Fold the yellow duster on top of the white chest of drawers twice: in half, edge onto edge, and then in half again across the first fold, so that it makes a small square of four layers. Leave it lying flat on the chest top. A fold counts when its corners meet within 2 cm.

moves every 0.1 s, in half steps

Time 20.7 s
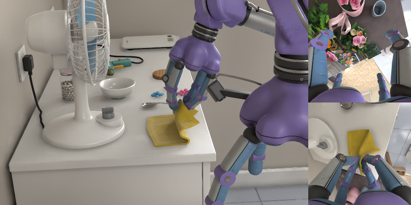C522 R512621552466594497572524435004t500487677i512501678m502510676r489496676 L544596400500600500475500597196t500610679i610500679m500390679r390500679

R492504499500498500500
R486508498
R481510494
R483510494
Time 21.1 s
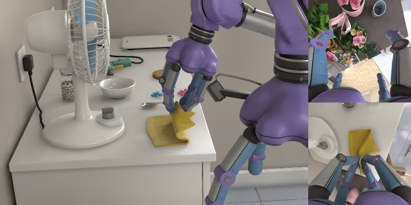C522 R509623551466594496573524436004t500487677i512501678m502510676r489496676 L544596400500600500475500597196t500610679i610500679m500390679r390500679

R483508496
R483506496
R485504496t500513491i478499485m498480486r519504487
R486500498500498500500t500501498i495499495m498498497r502504497
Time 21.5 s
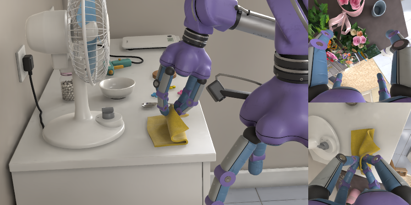C522 R506624550466594496573524436004t500486677i512501678m502510676r489496676 L544596400500600500475500597196t500610679i610500679m500390679r390500679

R488500498t500491502i510499501m498512502r488504503
R488500500i510498501m497512502
R490500499t500484502i517498502m498519503r481503503
R490498499t500493500i508499501m499509501r491501501
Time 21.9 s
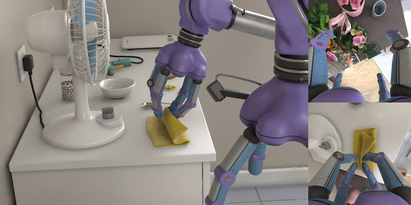C522 R503624550466594496573524436028t500476679i523500678m500523678r477500679 L544596400500600500475500597196t500610679i610500679m500390679r390500679

R488500498t500491500i510500501m500511501r490500501
R488502498t500496500m500505500r495500500
R490500499t500491500i510500500m500509500r491500500
R490500499t500495500i505500500m500505500r495500500
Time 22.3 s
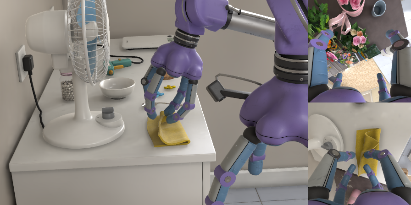C522 R501624550466594496573524436048t500466679i533500679m500533679r467500679 L544596400500600500475500597196t500610679i610500679m500390679r390500679

R488500500t500491500i509500500m500509500r491500500
R488500498t500495500i505500500m500506500r495500500
R490500499t500491500i510500500m500510500r490500500
R490500499t500495500i506500500m500505500r495500500
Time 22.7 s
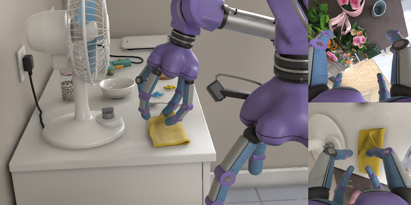C522 R498624550466594496573524436066t500457679i542500679m500542679r458500679 L544596400500600500475500597196t500610679i610500679m500390679r390500679

R488500500t500491500i510500500m500510500r490500500
R490500499
R494500499t500495500
hold
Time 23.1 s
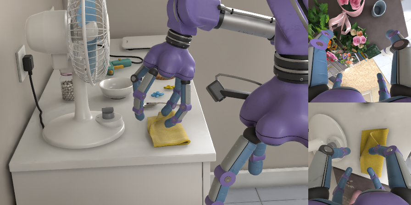C522 R496624550466594496573524436084t500448679i551500679m500552679r449500679 L544596400500600500475500597196t500610679i610500679m500390679r390500679

hold
R500500500
hold
hold
R499504506514502498500
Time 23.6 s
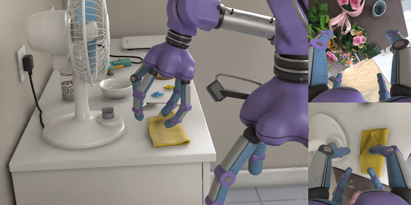C522 R496624549466594496573524436085t500448679i552500679m500552679r448500679 L544596400500600500475500597196t500610679i610500679m500390679r390500679

R498506512526502495500
R494506515529500494500
R495506521527500494500
R495508527520500495500
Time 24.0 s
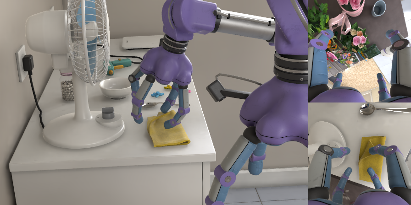C522 R495626554470594514574533441085t500448679i552500679m500552679r448500679 L544596400500600500475500597196t500610679i610500679m500390679r390500679

R496508531512500496500
R497508535
R494504531
R494502529500502500500
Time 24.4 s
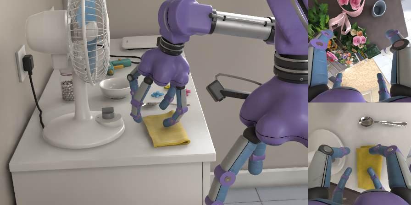C522 R495627560471594519575534443085t500448679i552500679m500552679r448500679 L544596400500600500475500597196t500610679i610500679m500390679r390500679

R492500529
R489500526500500500500
R487498522
R485496522499498504500
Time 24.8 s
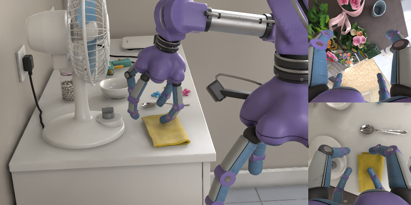C522 R492627566472594519574534443085t500448679i552500679m500552679r448500679 L544596400500600500475500597196t500610679i610500679m500390679r390500679

R483496520499498506500
R482492518497500506500
R482488518495500507500
R484484518493498507500
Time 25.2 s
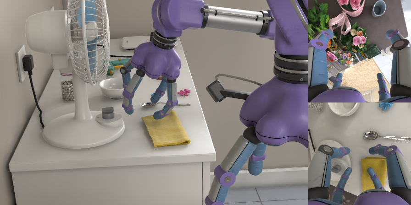C522 R488626570467593517573536442085t500448679i552500679m500552679r448500679 L544596400500600500475500597196t500610679i610500679m500390679r390500679

R486484514493498507500
R491488507495498505500
hold
hold
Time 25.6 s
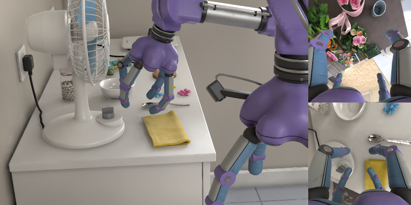C522 R486623572464593513573536442085t500448679i552500679m500552679r448500679 L544596400500600500475500597196t500610679i610500679m500390679r390500679

hold
R504502485498500498500
R508504473494498497500
R511506464491498495500
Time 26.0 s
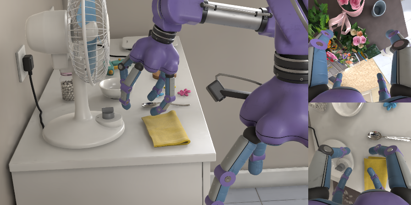C522 R487624569465593511574534442085t500448679i552500679m500552679r448500679 L544596400500600500475500597196t500610679i610500679m500390679r390500679

R511506464493498493500
R513506460493498493500
R513504458491496493500
R513506460491496493500
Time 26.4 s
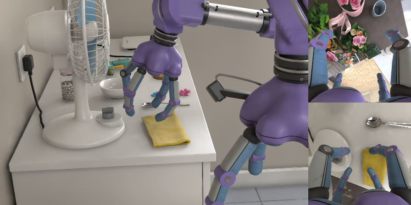C522 R490625560470595504576527441085t500448679i552500679m500552679r448500679 L544596400500600500475500597196t500610679i610500679m500390679r390500679

R511506462491498493500
R511506460491498493500
R511506462491498493500
R510512470493498493500
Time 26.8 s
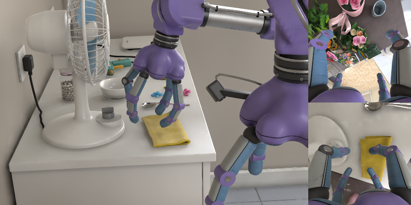C522 R493626552474597498578520441085t500448679i552500679m500552679r448500679 L544596400500600500475500597196t500610679i610500679m500390679r390500679

R506516481
R503518492
R502518500
R507512505500512500500
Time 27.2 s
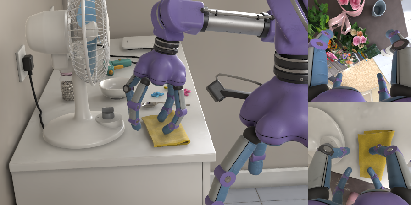C522 R494630549476597496579517441085t500448679i552500679m500552679r448500679 L544596400500600500475500597196t500610679i610500679m500390679r390500679

R511504509500526500500
R515502508500534500500
R515502510500536500500i501501500
R515502510500534500500
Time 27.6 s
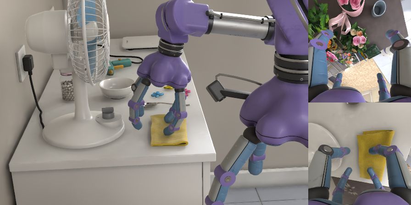C522 R497631551476597502564517425085t500448679i552500679m500552679r448500679 L544596400500600500475500597196t500610679i610500679m500390679r390500679

R513500510500534500500
R515502510500536500500m501500500
R515500510500536500500
R515500510500534500500
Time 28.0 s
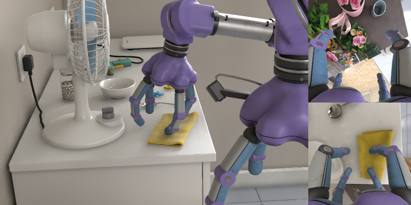C522 R500630554477597508542517411085t500448679i552500679m500552679r448500679 L544596400500600500475500597196t500610679i610500679m500390679r390500679

R513500508500534498500
R515502508500534498500
R515502508500536500500i501500500
R515502508500536500500
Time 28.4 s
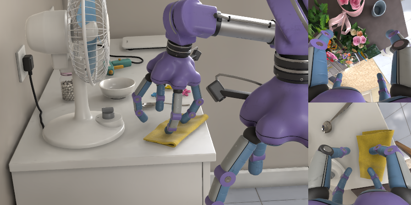C522 R503630556479597513517517403085t500448679i552500679m500552679r448500679 L544596400500600500475500597196t500610679i610500679m500390679r390500679

R513500508500534500500i502500500
R513500508502534500500
R515500508502534498500m499500500
R513500506500534498500
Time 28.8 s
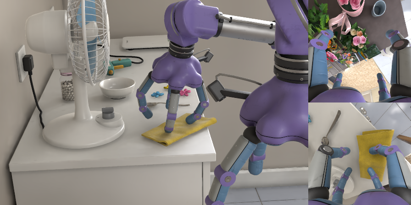C522 R506630558484597518492517402085t500448679i553500679m500552679r448500679 L544596400500600500475500597196t500610679i610500679m500390679r390500679

R513500506500536500500
R513502506500536500500
R513502504500534500500
R513500504500534500500
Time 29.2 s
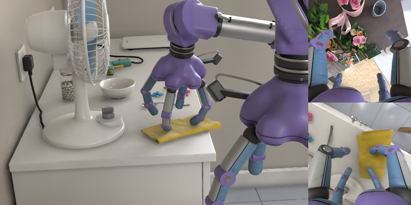C522 R509630559489597522466517407085t500448679i553500679m500552679r448500679 L544596400500600500475500597196t500610679i610500679m500390679r390500679

R513500504500534498500
R510500503500536498500i500501501
R510500503500536500500
R510500503500532500500
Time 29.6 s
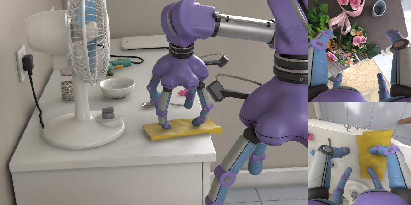C522 R512630560495597524443517420085t500448679i552500679m500552679r448500679 L544596400500600500475500597196t500610679i610500679m500390679r390500679

R508502503500528498500
R504502501500518498500i501500500
hold
R500500500m501500500
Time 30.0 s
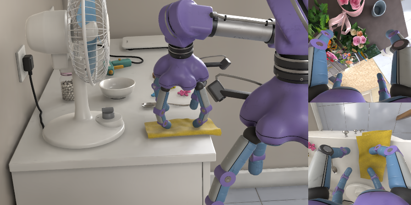C522 R513631560499597524433517428085t500448679i552500679m500552679r448500679 L544596400500600500475500597196t500610679i610500679m500390679r390500679

hold
hold
R502486500t500493500i510500500m500509500r492500500
R504468499i511500500m500510500
R512454500i508500500m500507500
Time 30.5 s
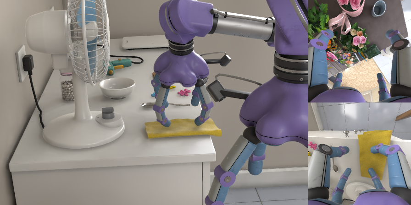C522 R514627560499597524433517428097t500442679i559500679m500559679r443500679 L544596400500600500475500597196t500610679i610500679m500390679r390500679

R520448501t500498500i501500500m500502500
R523456503m500499500
R518470502
R508486501i499500500
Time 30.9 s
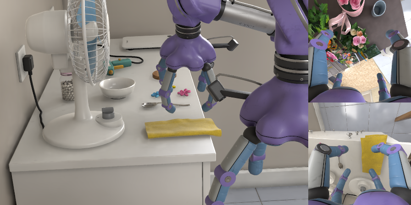C522 R518618561498597524433517428100t500440679i561500679m500560679r440500679 L544596400500600500475500597196t500610679i610500679m500390679r390500679

R502496500
hold
hold
hold
Rt500497501i504500501m500502501r495500501
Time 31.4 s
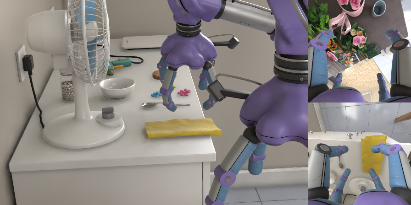C522 R518618561499597524433517428100t500440679i560500679m500560679r440500679 L544596400500600500475500597196t500610679i610500679m500390679r390500679

Rt500485503i520500502m500514503r480500502
Rt500470503i552500497m500532503r448500497
Rt500459500i570500484m500540500r430500484
Rt500470498i560500477m500533497r439500477
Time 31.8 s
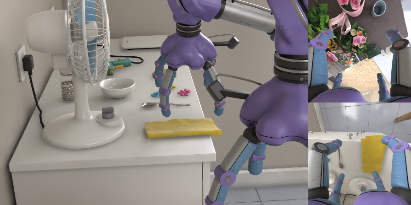C522 R518618561499597524433517428161t500409683i610500678m500590683r390500678 L544596400500600500475500597196t500610679i610500679m500390679r390500679

Rt500483497i530500485m500520496r470500485
Rt500491497i511500492r488500491
Rt500494498i507500495r494500495
hold
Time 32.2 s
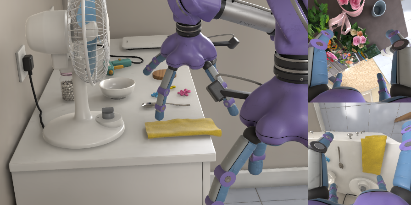C522 R518618561499597524433517428195t500390679i643500660m500609679r357500660 L544596400500600500475500597196t500610679i610500679m500390679r390500679

Rt500501500
R502500500502492502500t500515500m500488500
R508502497506480501500t500514500
R511504494510472501500t500511500m500489500
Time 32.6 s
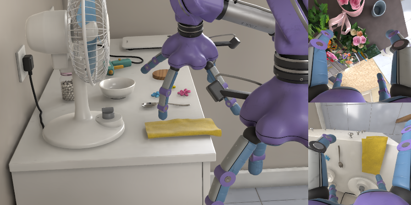C522 R519618561497597525438518424179t500401679i645500658m500599679r354500658 L544596400500600500475500597196t500610679i610500679m500390679r390500679

R511504494512466502500t500506500m500489500
R512504496512464502500t500505500m500489500
R514506496512466500500t500505500m500489500
R511506494512466500500t500506500m500489500
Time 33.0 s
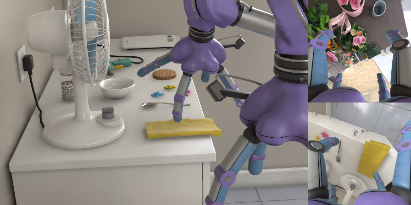C522 R521619560488594532459525412158t500409679i645500659m500587679r354500658 L544596400500600500475500597196t500610679i610500679m500390679r390500679

R511504494510466503500t500508500m500489500
R514504496510466503500t500508500m500489500
R514506496512466502500t500508500m500488500
R512506496512466502500t500508500m500488500
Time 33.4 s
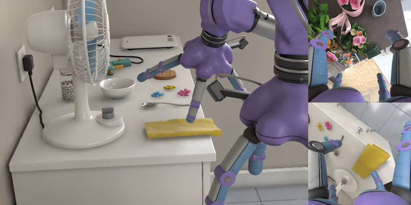C522 R523619559478591535482532407135t500418679i645500659m500573679r354500658 L544596400500600500475500597196t500610679i610500679m500390679r390500679

R511504494510466501500t500508500m500488500
R512504496510466501500t500508500m500488500
R512506496512466502500t500508500m500488500
R514506496512466502500t500511500m500488500
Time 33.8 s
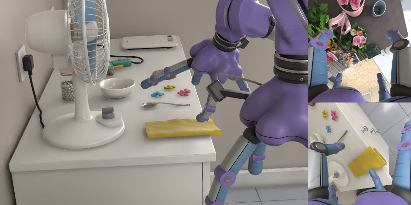C522 R525620558468588536506539408110t500429679i645500659m500558679r354500658 L544596400500600500475500597196t500610679i610500679m500390679r390500679

R514504496510466503500t500512500m500487500
R512504496510464503500t500512500m500487500
R512506496512464502500t500512500m500487500
R512506496512466502500t500512500m500489500
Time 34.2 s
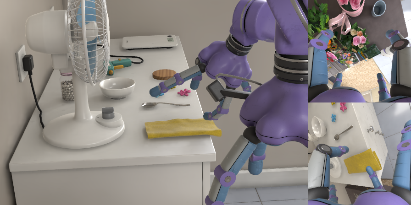C522 R528621557458584533529547417079t500444679i645500659m500543679r354500658 L544596400500600500475500597196t500610679i610500679m500390679r390500679

R512506498510466501500t500513500m500494500
R512504498510466501500t500513500m500496500
R512504496510466503500t500512500
R514506496510466503500t500505498i500499500m500490496r502500501
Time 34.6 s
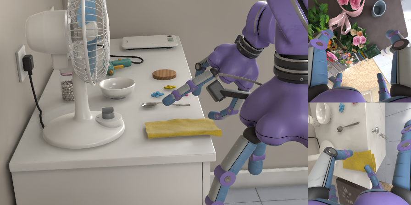C522 R530622556449581528548554431055t500461679i645500659m500536679r354500658 L544596400500600500475500597196t500610679i610500679m500390679r390500679

R512506498510466503500t500504500i501500499m500499500r499500500
R512504498510464503500
R512504496510464503500
R512506498510466501500i502500498m500502500
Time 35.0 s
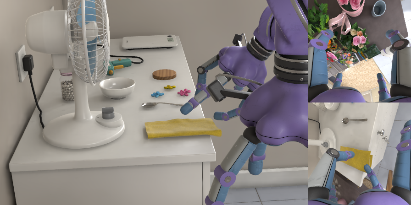C522 R532623555442579520563560451050t500465679i644500659m500534679r354500657 L544596400500600500475500597196t500610679i610500679m500390679r390500679

R512506498510466501500
R512504496510466503500
R512504498510466503500
R512506498510464501500
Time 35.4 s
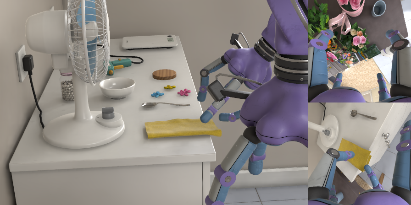C522 R535624555437577511572564473050t500465679i644500659m500535679r354500657 L544596400500600500475500597196t500610679i610500679m500390679r390500679

R510504499510464501500
R510506499510466501500
R510506497510466503500
R510516499508470503500
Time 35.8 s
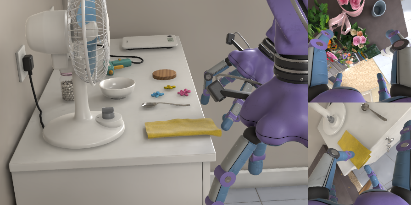C522 R537625554435576501576566498050t500465679i644500659m500535679r354500657 L544596400500600500475500597196t500610679i610500679m500390679r390500679

R508530499505480505500
R506542499501488508500
R504544499499494508500
R496538501499500508500
